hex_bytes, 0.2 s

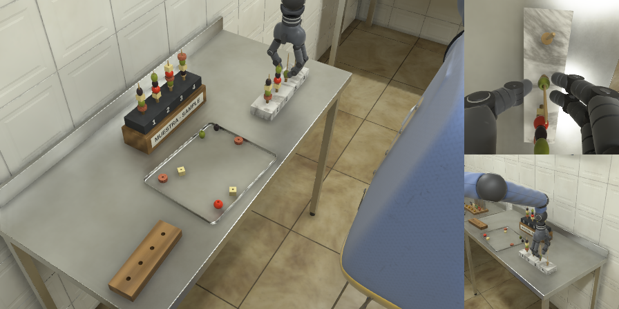R 192 975 1406, -1 100 0, 86 1 -52, 26, tips 0 -25 177, 15 24 178, -15 24 178. Base. Camera 1070, 0 71 71, 100 0 0

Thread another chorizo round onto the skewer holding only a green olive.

7F0806606800800800D2B800800800800800800800800800800800800
